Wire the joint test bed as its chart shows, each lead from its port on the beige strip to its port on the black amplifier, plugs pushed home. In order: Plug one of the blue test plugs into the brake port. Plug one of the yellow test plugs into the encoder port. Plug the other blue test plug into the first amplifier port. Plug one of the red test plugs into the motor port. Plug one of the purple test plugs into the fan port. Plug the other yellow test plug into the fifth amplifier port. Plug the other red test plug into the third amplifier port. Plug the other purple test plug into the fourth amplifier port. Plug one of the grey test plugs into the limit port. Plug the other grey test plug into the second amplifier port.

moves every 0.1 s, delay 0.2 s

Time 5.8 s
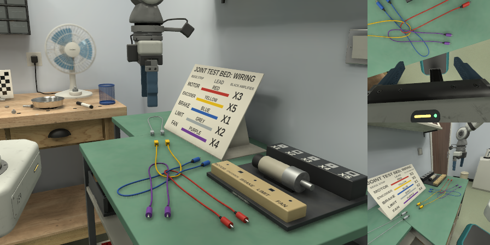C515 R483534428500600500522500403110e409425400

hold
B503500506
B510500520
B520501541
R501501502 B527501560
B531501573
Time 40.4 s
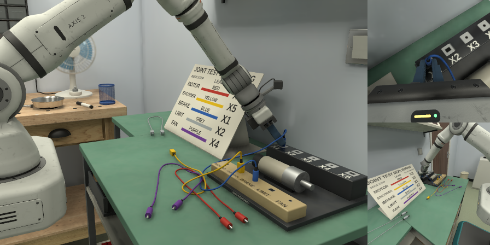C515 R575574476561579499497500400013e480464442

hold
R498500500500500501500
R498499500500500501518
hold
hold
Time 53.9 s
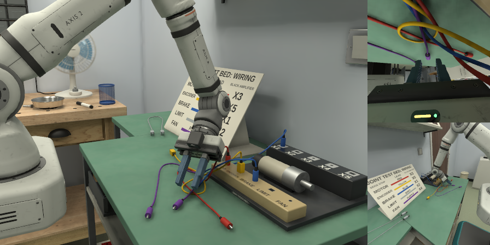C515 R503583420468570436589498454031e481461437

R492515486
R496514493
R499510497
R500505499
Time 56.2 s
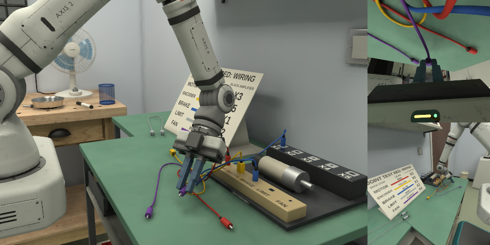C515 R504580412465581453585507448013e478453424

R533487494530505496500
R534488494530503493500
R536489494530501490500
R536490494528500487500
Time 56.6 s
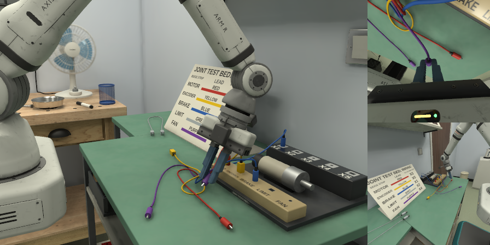C515 R517573410463593493580528446013e477449408

R537490494527499485500
R538491493525498481500
R539492493524497478500
R540494493522497476500
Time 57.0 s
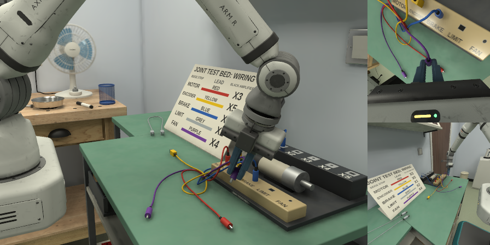C515 R532569407479593531585533459013e477450395

R541497493519498475500
R541505493515499475500
R537513494512499478500
R524518497507499487500
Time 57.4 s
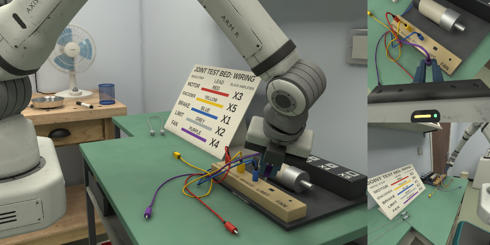C515 R549566404506581558594515470013e480454385

R511518499503500496500
R502511501
hold
R499500501500500500500
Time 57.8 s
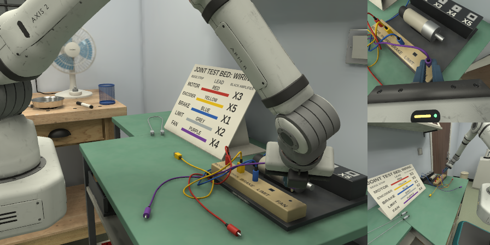C515 R559572402521572567596499472013e486462380

R499500501
hold
hold
hold
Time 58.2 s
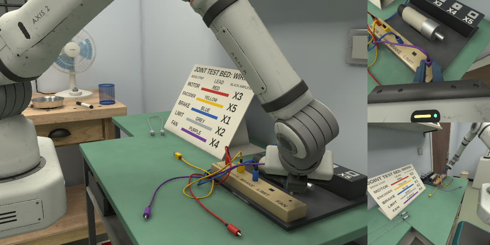C515 R559573402521572567596499471013e486462380

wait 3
R499502499
R499505499501500500500
R499506499
R500506499
R500505500
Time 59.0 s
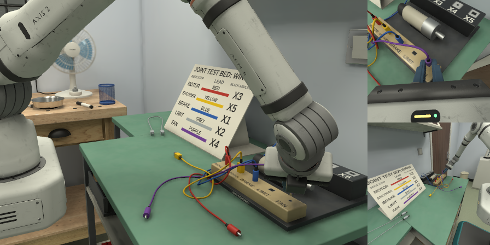C515 R559574402521571567596499471013e487463379

R500505500
R500505500
R499506500
R499506499
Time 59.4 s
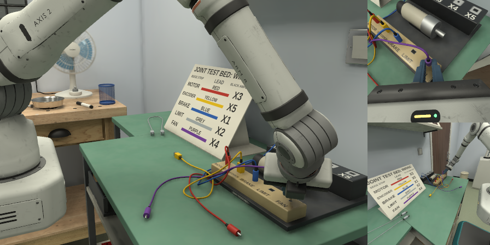C515 R559576402521571567596499471013e488465379

R500507499500500501500
R500508499
R500510499
R500511499
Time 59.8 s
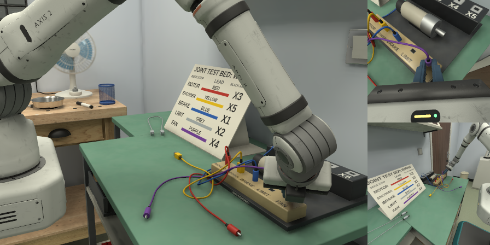C515 R559578402521570568596499471013e488466378

hold
R501501500500500500500
R500501500499500500500
hold
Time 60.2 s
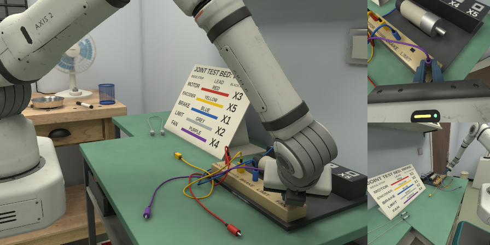C515 R559579402521570569596500472013e489467378

hold
hold
hold
R500500501499501501500
R500499501499500501519
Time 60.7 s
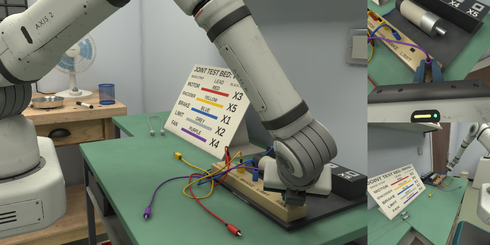C515 R559579402521570568596499472013e489467378

R500498501
R500498501500500500500
hold
hold
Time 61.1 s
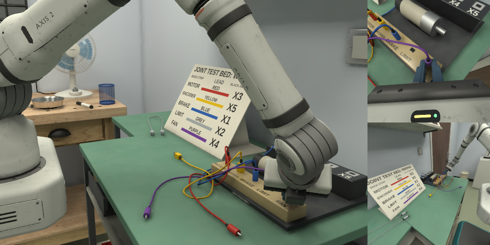C515 R559579402520571568596500472017e489466379

hold
R499499498
R497492493500501499500
R495482485499503498500
R492468473499506497500
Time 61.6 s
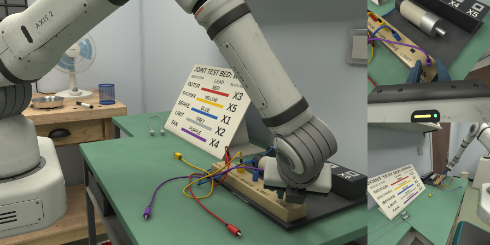C515 R559578402520571568596500471032e489466379

R489457465499509497500
R483452467501514501500
R478455479504518507500
R473471507508521518500
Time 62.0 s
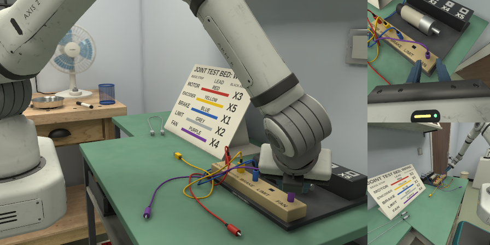C515 R556567392528571565593496464032e480457376

R472488533512522526500
R472501548514522531500
R473505550513522533500
R474507550512522534500
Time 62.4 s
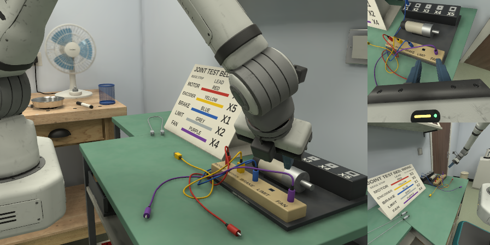C515 R546554393531571563577520440032e468445379

R475508551510522534500
R475510551508521534500
R474510551507521535500
R474511552505521535500
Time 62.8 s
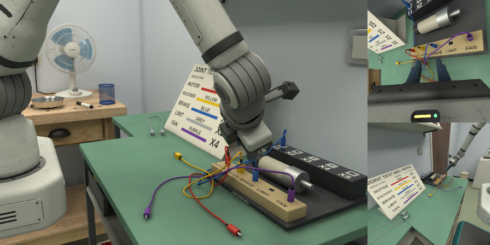C515 R535557414519571568536559428032e467442388

R475512553503520535500
R474513553501520535500
R474513553499520536500
R474515553497520536500
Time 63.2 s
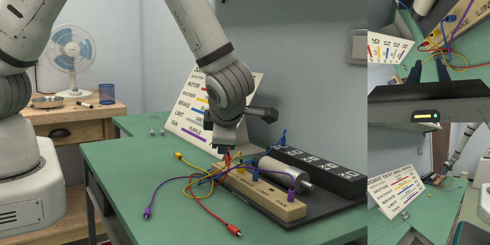C515 R525561436503572569482569430032e469443398

R475516554495520535500
R475519553493520534500
R475521552491519533500
R477526547491515528500
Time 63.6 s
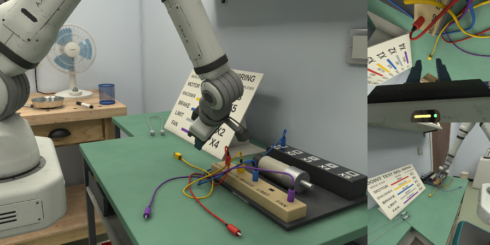C515 R514568458486572568433544440032e473446410

R481529539492509521500
R488527524495504513500
R495520510498501506500
R499511502
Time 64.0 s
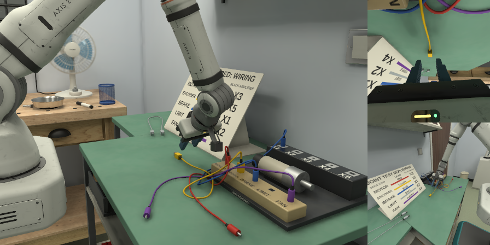C515 R505578477472572563412506453032e479454425

hold
R500500500500500500500
hold
hold
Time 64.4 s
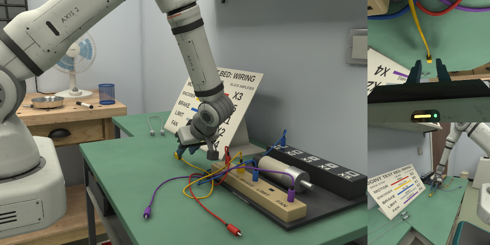C515 R503584480468571562411500454032e482459428

R497501506
R492502514500499500500
R487507522
R486511526501498500500
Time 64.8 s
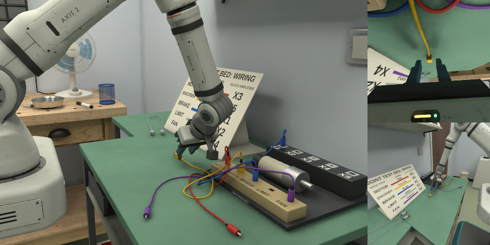C515 R503584482468571562411500454032e482459428

R490514518
R496514508
R500508501
R500503500
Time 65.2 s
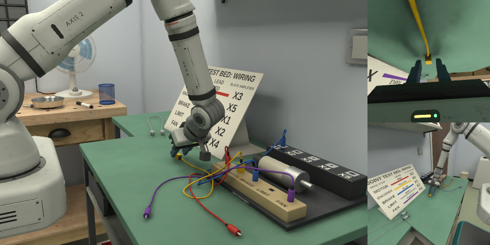C515 R498589490466571562412500452032e482462435

hold
R500500499500500500469
hold
hold
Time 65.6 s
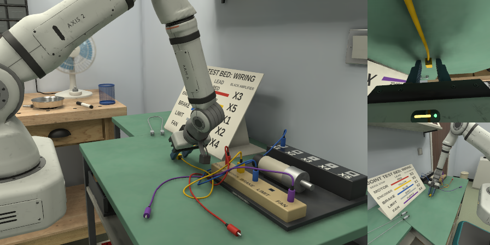C515 R498590490467571562412500452032e483464436

hold
hold
hold
hold
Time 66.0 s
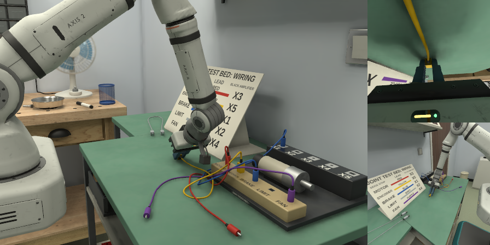C515 R498590490466571562412500452014e483464436

hold
R502488499500500498500
R507476496500500497500
R522466486499499495500
R537463477496497493500
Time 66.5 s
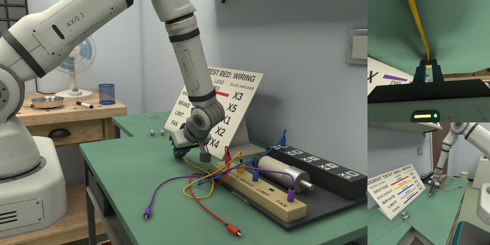C515 R499587490468571562412502452013e482463436

R550466470491494492500
R554472468486492491500
R557479466482492490500
R558483465479492489500
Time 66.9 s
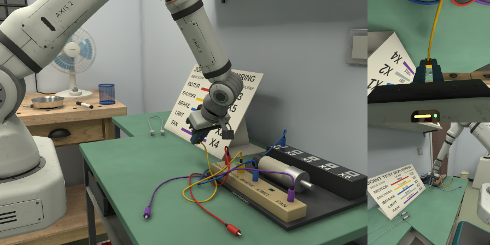C515 R515573480472579554415506447013e478454428

R559485464476494488500
R559487465475496487500
R560488465473498486500
R560489464472499485500
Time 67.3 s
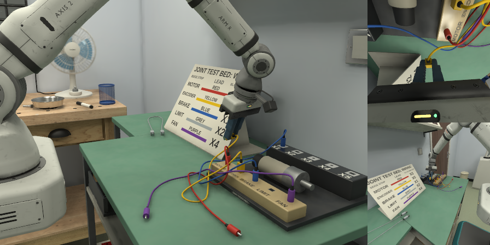C515 R538566465481595526422501438013e479454425

R560491465472501484500
R560492465472502483500
R559494465472504482500
R559495465473504480500
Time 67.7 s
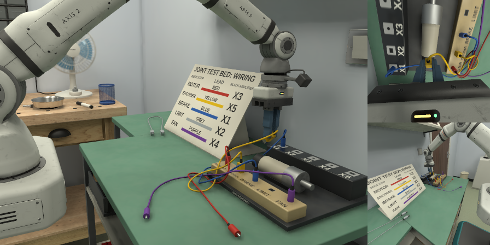C515 R562562451500599489421493439013e483460428

R558498466474504479500
R557501467475505479500
R553508470480505481500
R546515474486504484500
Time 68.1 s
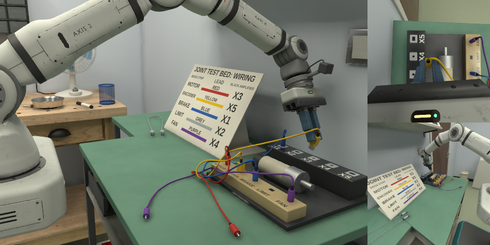C515 R586560436523585453416494447013e491472432

R530518482492503490500
R514518491
R504512498
hold
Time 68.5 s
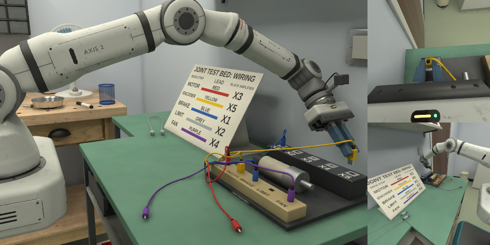C515 R602565427534571438412501453013e499490433

hold
R500500500
hold
hold
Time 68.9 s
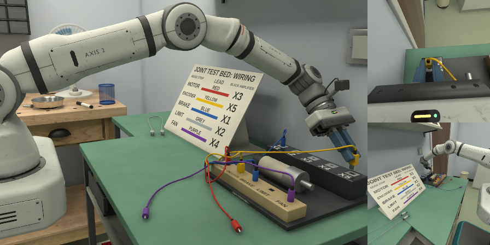C515 R602567426534570438412501452013e500493433

hold
R500503500500500501500
R500505499
R500506499
R500505499
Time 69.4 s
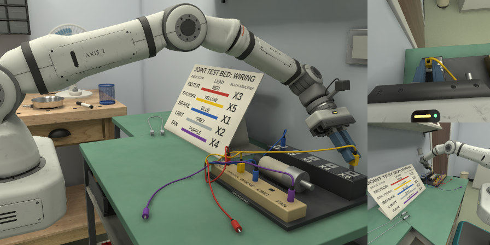C515 R603568426534571438412500452013e500494433

R500505500
R500505500
R500504500
R500505500
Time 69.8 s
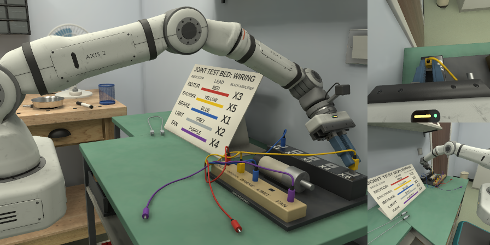C515 R603570426534571438412500453013e501495433

R500507500
R500508500
R500508500
R500509500
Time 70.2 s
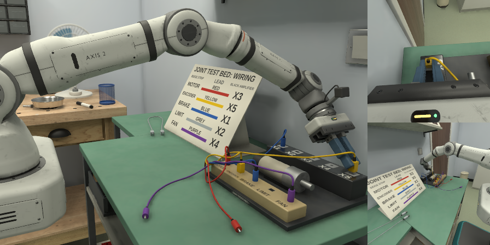C515 R602572426534570437412500453013e501496433

R500511500501500501500
R500512500
R500512500
hold
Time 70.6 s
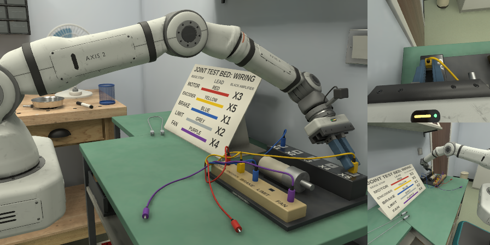C515 R602573426534570437412501453013e501497433

hold
R500504500
R500500500501500501518
R500499500
hold
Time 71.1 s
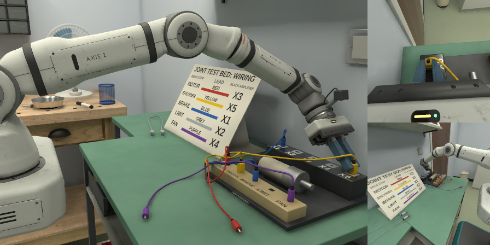C515 R602573426534570437412500453013e502498433

hold
R499498501
R496491507500499500500
R491481515500497500500
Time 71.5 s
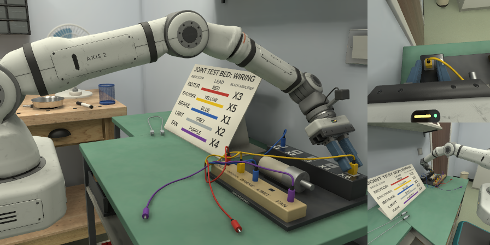C515 R603573426534571438412500453031e501497433

R485465526500495500500
R479454534501494499500
R470451533501495498500
R462457521501498497500
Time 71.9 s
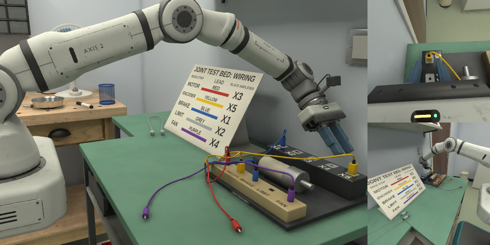C515 R598563434537571440414500448031e498489435

R453476496500502497500
R447496473499505499500
R445511458499508500500
R447516455500509500500
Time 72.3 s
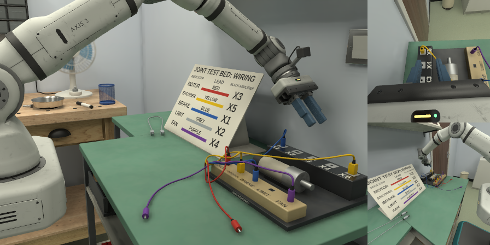C515 R582549438541569441415504447031e485468438

R449520454500509500500
R450523453500510500500
R451526453500510500500
R452528454501510500500
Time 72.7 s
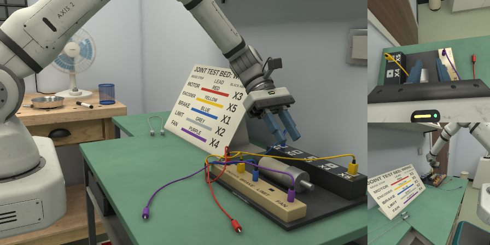C515 R560556421534569436410505457031e477455431

R453530456502511500500
R455533458502512500500
R461538465501510502500
R469539473500508504500
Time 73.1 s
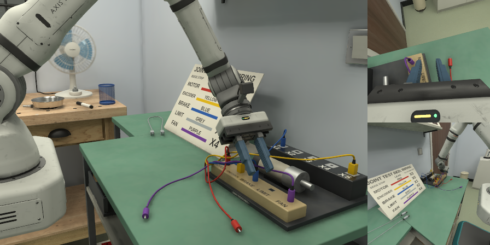C515 R541568402525570433405506471031e475451424

R481533484499505504500
R491523492499502503500
R498512498500501502500
R500504500
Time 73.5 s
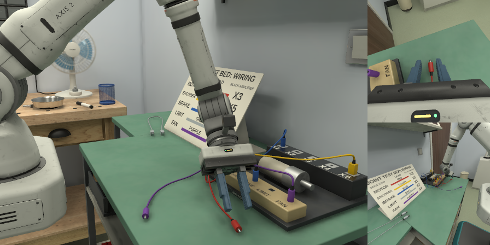C515 R530582392515571431402502480031e481456421

hold
hold
R500503500
R500506500
R499510501
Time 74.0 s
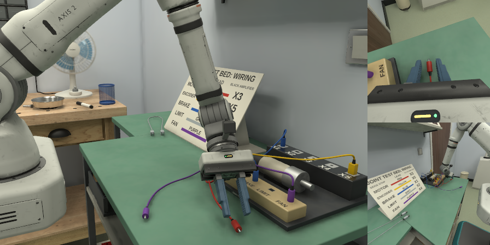C515 R529584392514571431402501481031e483458422

R500512501
R500511500
R500508500
hold
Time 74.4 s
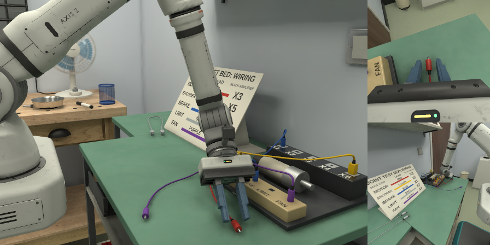C515 R529588392514571431402500481031e485461422

R500501500
hold
R500500500500500500469
hold
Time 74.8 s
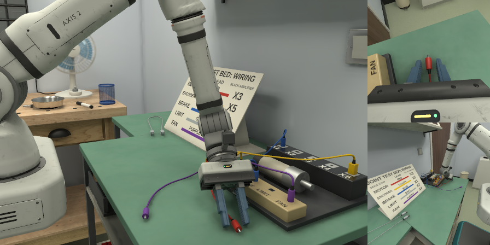C515 R529590392514571431402500481031e487462423

hold
hold
hold
hold
